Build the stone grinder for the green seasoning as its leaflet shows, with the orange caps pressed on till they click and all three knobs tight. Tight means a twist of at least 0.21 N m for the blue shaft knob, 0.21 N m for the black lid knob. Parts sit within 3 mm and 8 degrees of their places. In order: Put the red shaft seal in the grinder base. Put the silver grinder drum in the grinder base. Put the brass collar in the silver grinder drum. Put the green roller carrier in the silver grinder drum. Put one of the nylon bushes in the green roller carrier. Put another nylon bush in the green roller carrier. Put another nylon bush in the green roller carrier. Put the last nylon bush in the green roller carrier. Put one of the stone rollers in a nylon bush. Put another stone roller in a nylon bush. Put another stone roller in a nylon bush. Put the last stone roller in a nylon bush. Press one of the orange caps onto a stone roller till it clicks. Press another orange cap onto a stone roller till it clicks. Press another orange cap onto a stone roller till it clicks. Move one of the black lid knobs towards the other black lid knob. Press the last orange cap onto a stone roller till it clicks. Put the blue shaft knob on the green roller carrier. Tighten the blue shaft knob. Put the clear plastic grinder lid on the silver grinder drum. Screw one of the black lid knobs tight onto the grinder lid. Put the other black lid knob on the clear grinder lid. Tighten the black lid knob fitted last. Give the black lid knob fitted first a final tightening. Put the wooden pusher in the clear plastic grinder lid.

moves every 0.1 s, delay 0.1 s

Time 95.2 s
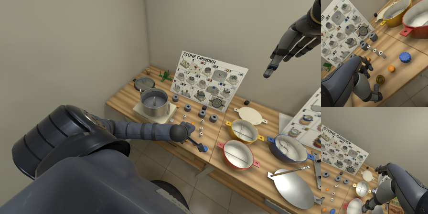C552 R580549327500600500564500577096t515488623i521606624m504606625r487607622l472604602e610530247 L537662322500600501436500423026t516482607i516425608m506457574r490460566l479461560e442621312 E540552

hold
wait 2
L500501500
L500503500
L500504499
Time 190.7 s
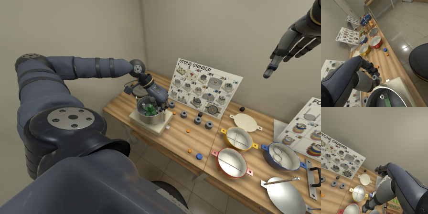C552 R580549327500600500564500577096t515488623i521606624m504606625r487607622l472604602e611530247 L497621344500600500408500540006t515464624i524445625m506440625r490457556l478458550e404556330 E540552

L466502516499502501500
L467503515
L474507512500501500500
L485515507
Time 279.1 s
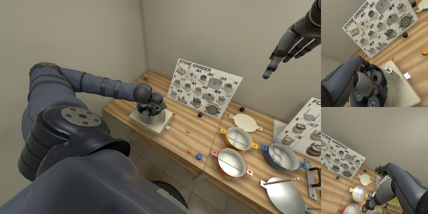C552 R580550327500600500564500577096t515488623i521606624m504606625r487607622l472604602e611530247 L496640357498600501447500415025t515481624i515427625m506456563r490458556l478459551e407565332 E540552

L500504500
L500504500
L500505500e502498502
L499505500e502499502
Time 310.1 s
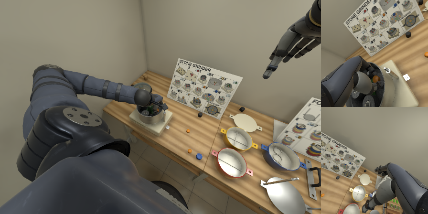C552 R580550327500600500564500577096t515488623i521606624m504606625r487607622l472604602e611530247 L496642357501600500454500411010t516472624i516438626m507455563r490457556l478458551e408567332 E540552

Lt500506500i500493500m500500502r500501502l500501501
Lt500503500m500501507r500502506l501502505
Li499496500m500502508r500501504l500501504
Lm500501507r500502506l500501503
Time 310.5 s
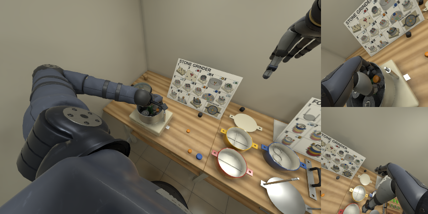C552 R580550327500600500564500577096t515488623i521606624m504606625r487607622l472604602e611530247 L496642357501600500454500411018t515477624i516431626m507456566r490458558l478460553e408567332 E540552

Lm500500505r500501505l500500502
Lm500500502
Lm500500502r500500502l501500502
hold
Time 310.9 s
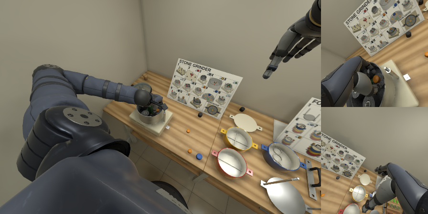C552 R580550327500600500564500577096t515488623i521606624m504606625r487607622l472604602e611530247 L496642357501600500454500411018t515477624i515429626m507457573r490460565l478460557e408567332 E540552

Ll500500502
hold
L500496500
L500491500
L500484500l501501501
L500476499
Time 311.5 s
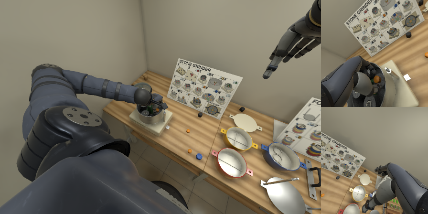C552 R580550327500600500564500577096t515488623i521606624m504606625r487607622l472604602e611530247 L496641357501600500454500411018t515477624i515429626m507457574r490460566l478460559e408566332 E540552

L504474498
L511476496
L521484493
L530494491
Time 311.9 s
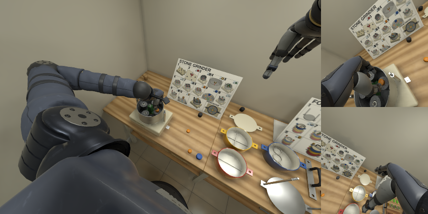C552 R580550327500600500564500577096t515488623i521606624m504606625r487607622l472604602e611530248 L498630356501600500454501411018t515477624i515429626m507457574r490460566l479461560e407564332 E540552

L534500489
L536501488
L536501488
L535501487
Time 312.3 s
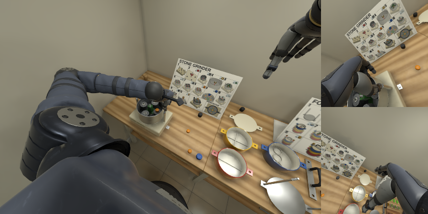C552 R580550327500600500564500577096t515488623i521606624m504606625r487607622l472604602e611530247 L512629351501600500454500411018t515477624i515429626m507457574r490460566l479461560e420575338 E540552

L534504488e538520510
L533507489500501500500
L529514490500503501500
L525523491500504501500
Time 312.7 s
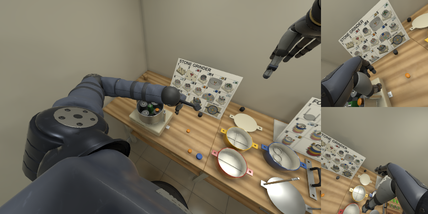C552 R580549327500600500564500577096t515488623i521606624m504606625r487607622l472604602e611530247 L527630347501600500454500411018t515477624i515429626m507457574r490460566l479461560e436584342 E540552

L521528491500504500500
L520530491500504500500
L520531492500505500500
L520531492501505500500
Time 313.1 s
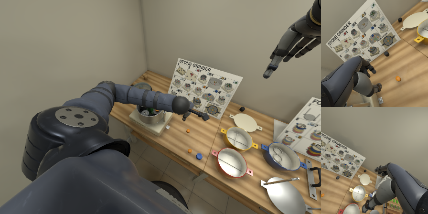C552 R580549327500600500564500577096t515488623i521606624m504606625r487607622l472604602e611530247 L538643342499600499448499415018t515477624i515429626m507457574r490460566l479461560e448594340 E540552

L517532493501504500500e514513493
L512533494e511512493
L507532496500501499500e506512493
L503530496e503511493
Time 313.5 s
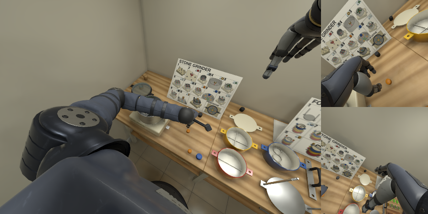C552 R580550327500600500564500577096t515488623i521606624m504606625r487607622l472604602e611530247 L544656340499600500444499417018t515477624i515429626m507457574r490460566l479461560e452599338 E540552

L501522498
L500515499
L500508500
hold
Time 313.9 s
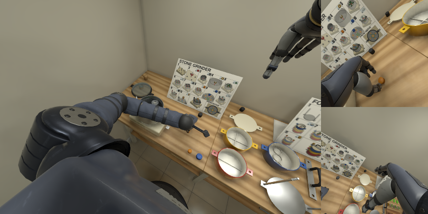C552 R580550327500600500564500577096t515488623i521606624m504606625r487607622l472604602e611530247 L545666339499600500443500418018t515477624i515429626m507457574r490460566l479461560e454603335 E540552

L500500500
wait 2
L500501500
L500502500
L500505500
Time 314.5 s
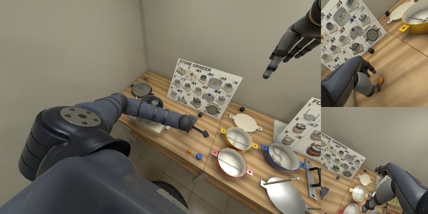C552 R580550327500600500564500577096t515488623i521606624m504606625r487607622l472604602e611530247 L545667339500600500443500418018t515477624i515429626m507457574r490460566l479461560e454603335 E540552

L500507500
L500509500
L500510500
L499511500
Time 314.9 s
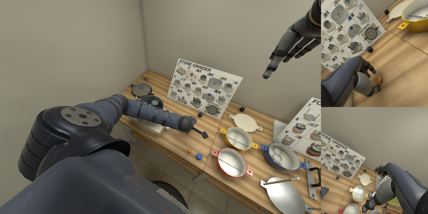C552 R580550327500600500564500577096t515488623i521606624m504606625r487607622l472604602e611530247 L545671339500600500443500418018t515477624i515429626m507457574r490460566l479461560e454604334 E540552

L500510500
L500507500
L500504500
L500502499
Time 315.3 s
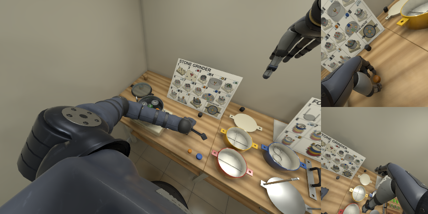C552 R580550327500600500564500577096t515488623i521606624m504606625r487607622l472604602e611530247 L545674339500600500443500418018t515477624i515429626m507457574r490460566l479461560e454606333 E540552

hold
hold
L500500500t499498500i500503500
Lt499495500i500506500
Lt500495500i500506500
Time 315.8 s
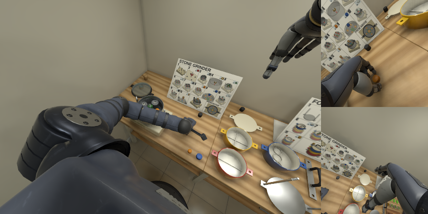C552 R580550327500600500564500577096t515488623i521606624m504606625r487607622l472604602e611530247 L545675339500600500443500418017t515476624i515430626m507457574r490460566l479461560e454606333 E540552

Lt500495500i500507500
Lt500496500i500507500
Lt500496500i501507500
Lt500498499i501505498
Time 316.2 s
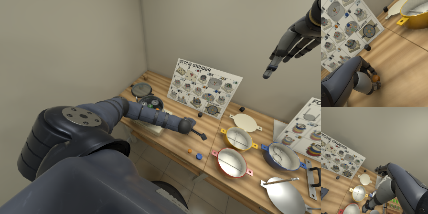C552 R580550327500600500564500577096t515488623i521606624m504606625r487607622l472604602e611530247 L546675339500600500443500418009t515471625i515437626m507457574r490460566l479461560e454606333 E540552

Lt501493498i502509497m500500498r500500499l500500499
Lt501487496i502513495m500500497r500500497l500500497
Lt502485496m500500497l501500497
Lt501490498i501508498m500500497r500500497
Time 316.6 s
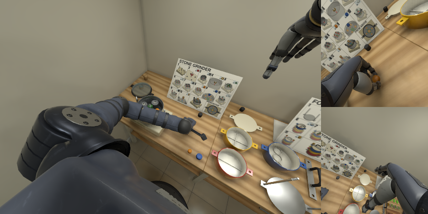C552 R580550327500600500564500577096t515488623i521606624m504606625r487607622l472604602e611530247 L545675339500600500443500418007t515470624i516440625m507457572r490460564l479461558e454606333 E540552

Lt501494499i501505499m500500497r500500497l501499497
Lm500500497
Lt501494498m500500497r500500497
Lm500500497r500499498l500499498
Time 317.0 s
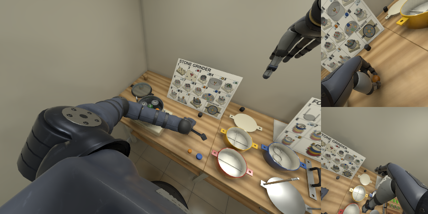C552 R580550327500600500564500577096t515488623i521606624m504606625r487607622l472604602e611530247 L545675339500600500443500418008t515470624i516439626m507457568r490460560l480460554e454606333 E540552

hold
hold
L500495500m500499499r499499499
L500488500
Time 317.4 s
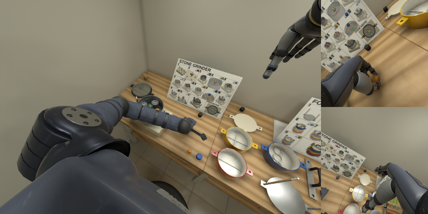C552 R580550327500600500564500577096t515488623i521606624m504606625r487607622l472604602e611530247 L545675339500600500443500418008t515470624i516439626m507457566r490459559l479459553e454606333 E540552

L500480500
L500473501
L498466502e497486511
L496462502e495483512
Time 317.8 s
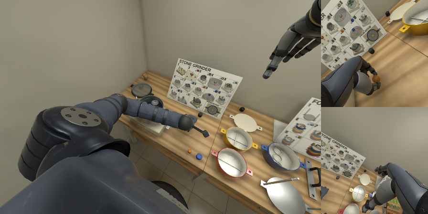C552 R580550327500600500564500577096t515488623i521606624m504606625r487607622l472604602e611530247 L545663339500600500443500418008t515470624i516439626m507456565r490458558l479459553e453602336 E540552

L490463506t501493499i500507498e489482511
L485465509t502491498i501508497m500500499r500499499l500500499
L482466511t501490498i501509497m500500498r500499498l500499499
L481466511t501488497i501511497
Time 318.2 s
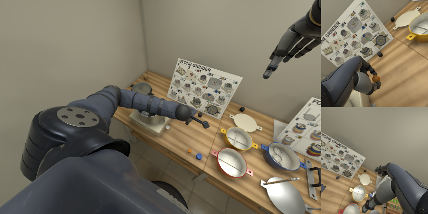C552 R580550327500600500564500577096t515488623i521606624m504606625r487607622l472604602e611530247 L539647343500600500443500418008t516470624i516439625m507456564r490458557l479459552e446594340 E540552

L480467511t501490497i501509497l500499499
L480468511t501494498i501506498
L479470512
L476474512m499500501r500500501l500501501
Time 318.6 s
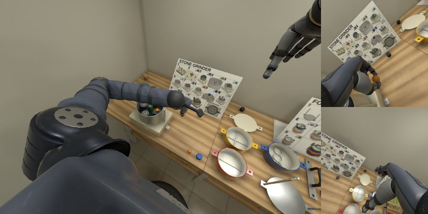C552 R580550327500600500564500577096t515488623i521606624m504606625r487607622l472604602e611530247 L530633348500600500443500418008t516470624i515439625m507456563r490458556l478458551e436585342 E540552

L472482513t500494499e470475498
L467490514500499500500
L464496514m500500501
L463499515499499500500
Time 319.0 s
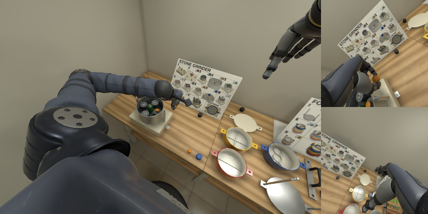C552 R580550327500600500564500577096t515488623i521606624m504606625r487607622l472604602e611530247 L517628354500600500444500417008t516470624i516439625m506456564r490458557l478459552e422575340 E540552

L463499515
L462500515500499500500
L462500514500498500500
L463499514
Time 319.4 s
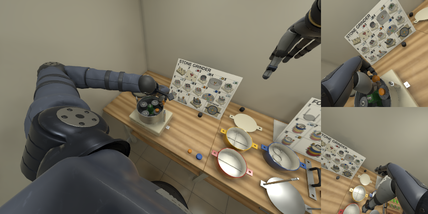C552 R580550327500600500564500577096t515488623i521606624m504606625r487607622l472604602e611530247 L502628359500600500445500416008t516470624i516439625m506456565r490458557l478459552e411566334 E540552

L463499515500499500500
L462500515500499500500
L462500515500499500500
L463500515500499500500
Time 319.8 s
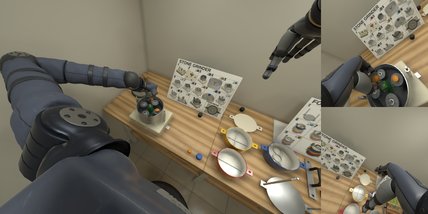C552 R580550327500600500564500577096t515488623i521606624m504606625r487607622l472604602e611530247 L486628366500600500447500416008t516470624i516439625m506456565r490458557l478459552e400554326 E540552

L470503512500499500500
L478507509
L489509505
L496510501
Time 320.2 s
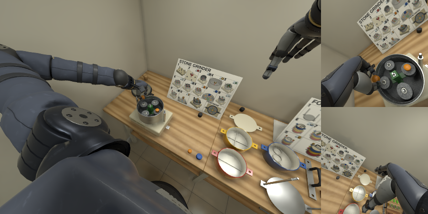C552 R580550327500600500564500577096t515488623i521606624m504606625r487607622l472604602e611530247 L474630371500600500447500415008t516470624i516439625m506456565r490458557l478459552e396545321 E540552

L500507499
hold
L500500500
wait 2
L501502500
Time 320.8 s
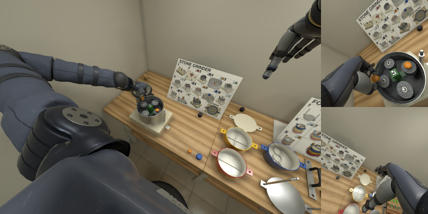C552 R580550327500600500564500577096t515488623i521606624m504606625r487607622l472604602e611530247 L474632371500600500447500415008t516470624i516439625m506456565r490458557l478459552e396546321 E540552

L501504500t501493498i501505499
L500505500
L500504500
L501504500
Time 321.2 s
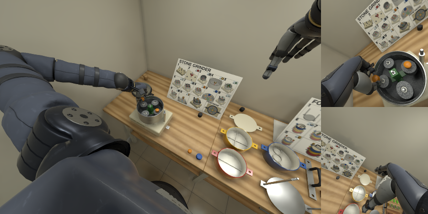C552 R580550327500600500564500577096t515488623i521606624m504606625r487607622l472604602e611530247 L474634371500600500447500415007t516469624i516438626m506456565r490458557l478459552e396546321 E540552

L501504500
L500504500
L500504500
L500504500
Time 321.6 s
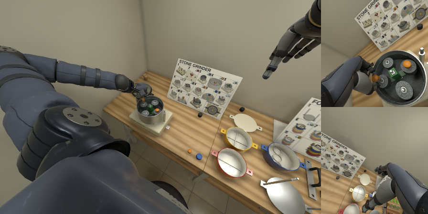C552 R580550327500600500564500577096t515488623i521606624m504606625r487607622l472604602e611530247 L474636371500600500447500415007t516469624i516438626m506456565r490458557l478459552e397548322 E540552

L500504500
L501504500
L501504500
L500504500
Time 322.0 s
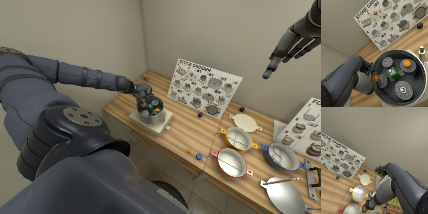C552 R580550327500600500564500577096t515488623i521606624m504606625r487607622l472604602e611530247 L474638371500600500447500415007t516469624i516438626m506456565r490458557l478459552e397549323 E540552

L500504500
L501504499
L501504499
L500504500
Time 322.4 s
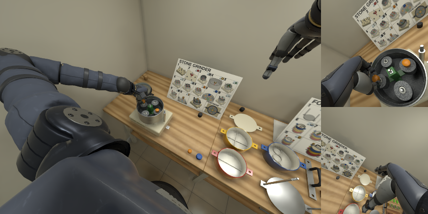C552 R580550327500600500564500577096t515488623i521606624m504606625r487607622l472604602e611530247 L474639371500600500447500415007t516469624i516438626m506456565r490458557l478459552e398550323 E540552

L500504500
L500505500
L500505500
L500504500
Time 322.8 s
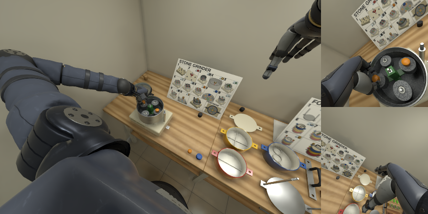C552 R580550327500600500564500577096t515488623i521606624m504606625r487607622l472604602e611530247 L474642371500600500447500415007t516469624i516438626m506456565r490458557l478459552e398551324 E540552

L500504500
L500504500
L500504500
hold
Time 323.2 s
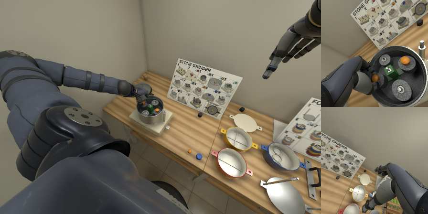C552 R580550327500600500564500577096t515488623i521606624m504606625r487607622l472604602e611530247 L474643371500600500447500415007t516469624i516438626m506456565r490458557l478459552e399552324 E540552

L500500500i500507498
Lt501493498i501509497m500500499l501500500
Lr500499499
Lm500499499l500499499
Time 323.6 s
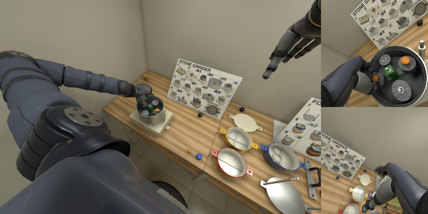C552 R580550327500600500564500577096t515488623i521606624m504606625r487607622l472604602e611530247 L474643371500600500447500415007t516469624i516439625m506456564r490457557l478459552e399552325 E540552

Lt501492498i501508498m500499499
hold
Li501507498r500500499
Lt500496499i500504499
Lt500501500i500500499r500500501
